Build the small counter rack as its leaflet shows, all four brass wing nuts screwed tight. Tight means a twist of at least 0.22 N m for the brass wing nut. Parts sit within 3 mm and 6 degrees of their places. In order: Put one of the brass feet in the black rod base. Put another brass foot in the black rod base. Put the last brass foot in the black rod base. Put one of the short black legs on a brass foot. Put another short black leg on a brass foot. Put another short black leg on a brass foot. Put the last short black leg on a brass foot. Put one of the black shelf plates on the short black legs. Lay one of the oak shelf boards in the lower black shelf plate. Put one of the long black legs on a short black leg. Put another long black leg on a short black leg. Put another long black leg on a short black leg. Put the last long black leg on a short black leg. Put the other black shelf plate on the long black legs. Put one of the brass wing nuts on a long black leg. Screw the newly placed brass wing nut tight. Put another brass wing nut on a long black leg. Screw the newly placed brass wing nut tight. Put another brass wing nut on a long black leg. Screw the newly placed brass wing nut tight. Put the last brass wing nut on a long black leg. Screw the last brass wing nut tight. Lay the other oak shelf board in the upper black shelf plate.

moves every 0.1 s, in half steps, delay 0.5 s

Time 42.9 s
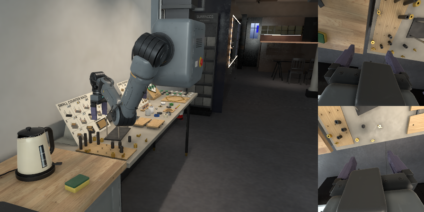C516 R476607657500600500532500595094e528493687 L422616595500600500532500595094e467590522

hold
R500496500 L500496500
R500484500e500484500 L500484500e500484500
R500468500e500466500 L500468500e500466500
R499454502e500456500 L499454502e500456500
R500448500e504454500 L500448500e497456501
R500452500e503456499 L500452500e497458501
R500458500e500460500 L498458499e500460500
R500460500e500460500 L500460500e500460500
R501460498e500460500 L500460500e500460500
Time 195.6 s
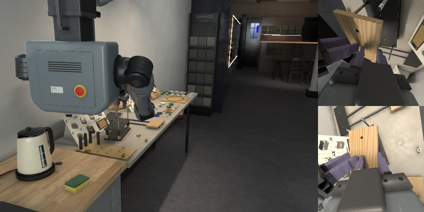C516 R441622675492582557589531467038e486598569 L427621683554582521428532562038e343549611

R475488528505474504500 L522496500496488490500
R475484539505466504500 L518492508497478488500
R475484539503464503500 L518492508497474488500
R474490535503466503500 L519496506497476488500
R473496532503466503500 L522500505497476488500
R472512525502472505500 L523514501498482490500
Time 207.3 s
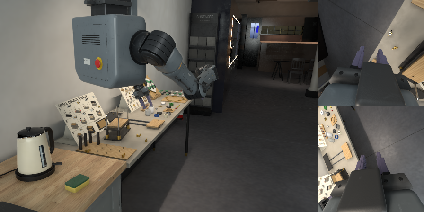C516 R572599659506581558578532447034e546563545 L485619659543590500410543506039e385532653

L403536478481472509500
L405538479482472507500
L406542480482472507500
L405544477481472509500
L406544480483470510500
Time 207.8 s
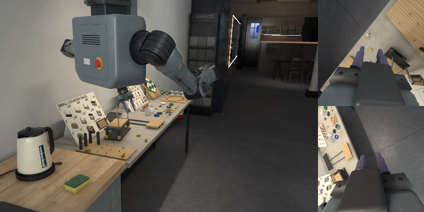C516 R572599659506581558578532447034e546563545 L458627653535593495409533474039e369525645

L406544480483470508500
L407544478483472508500
L414542478483474508500
L433532484486480507500
L455522489491486505500
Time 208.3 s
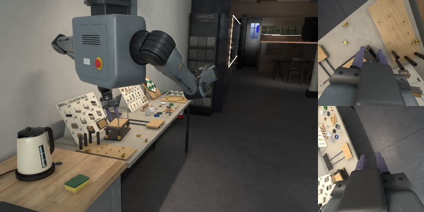C516 R572599659506581558578532447034e546563545 L428639646529595486420517442039e359518638

L475514493495492502500
L486508496497496501500
hold
hold
hold
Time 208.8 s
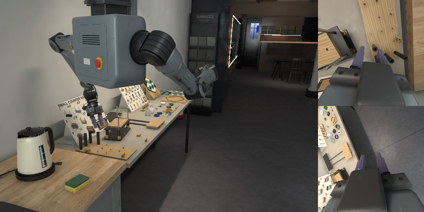C516 R572599659506581558578532447034e546563545 L406650641527594479435502424039e358517637

L511520494
L521540487
L520546484
L513540490
L506530496
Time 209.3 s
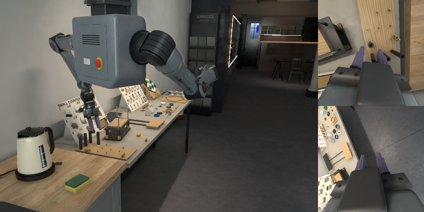C516 R572599659506581558578532447034e546563545 L404651640527594478438500422039e358517637

L503518499
L500508500
hold
hold
L500500500500500500461
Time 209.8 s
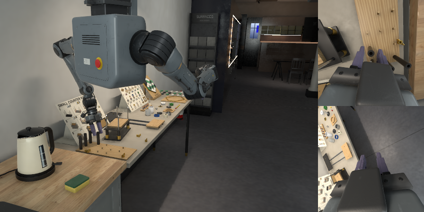C516 R572599659506581558578532447034e546563545 L408661638527594478437500422039e362525640

hold
hold
hold
hold
hold
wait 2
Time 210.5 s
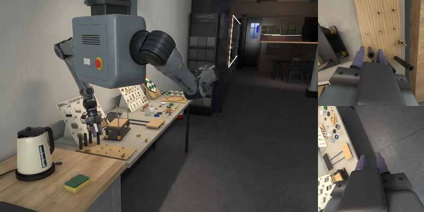C516 R572599659506581558578532447034e546563545 L408663638527594479437500422039e363527640

hold
hold
L500498500
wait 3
L499472502
L499444506500498500500
L507424520499492502500
L514416534497488501500
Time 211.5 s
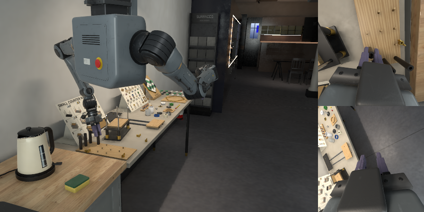C516 R572599659506581558578532447034e546563545 L408663638527594478437500422017e363527640

L519412547497482501500e472460473
L520414556497478503500
L521414557495478502500
L521414557495480502500
L521416557497480503500
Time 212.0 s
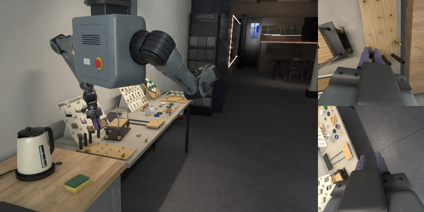C516 R572599659506581558578532447034e546563545 L409650641527594480441499419017e359519638

L520424554497480503500
L517448542497484501500
L512474529499488502500
L507494514500494500500
L502504505
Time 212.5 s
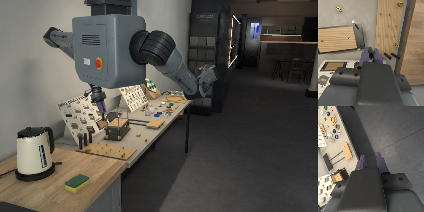C516 R572599659506581558578532447034e546563545 L415623657528594482460495409017e353509631

L500506500
hold
hold
L500502500
L500506500
